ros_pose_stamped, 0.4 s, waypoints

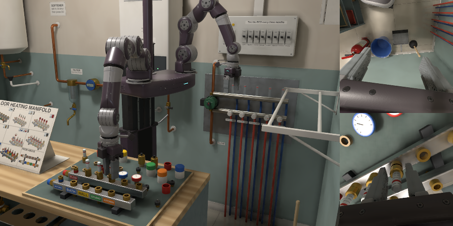R 301 -575 955, 0 0 -100, 100 -6 0, 35. L 324 256 1153, 0 0 -100, 0 100 0, 94. Base. Camera 1166 -1248 1505, -62 73 -28, 76 65 0
right_pose: {position: {x: 0.3008, y: -0.5753, z: 0.9548}, orientation: {x: -0.727, y: -0.687, z: 0.001, w: 0.000}}
right_gripper: {position: 0.0353}
left_pose: {position: {x: 0.3236, y: 0.2563, z: 1.1534}, orientation: {x: 0.000, y: -1.000, z: 0.000, w: 0.001}}
left_gripper: {position: 0.0940}
base: {forward: 0.0000, left: 0.0000, turn_left: 0.000}

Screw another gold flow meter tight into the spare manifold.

right_pose: {position: {x: 0.3010, y: -0.5741, z: 0.9549}, orientation: {x: -0.333, y: -0.943, z: 0.001, w: 0.000}}
left_pose: {position: {x: 0.3236, y: 0.2564, z: 1.1534}, orientation: {x: 0.000, y: -1.000, z: 0.000, w: 0.001}}
base: {forward: 0.0000, left: -0.0002, turn_left: 0.000}
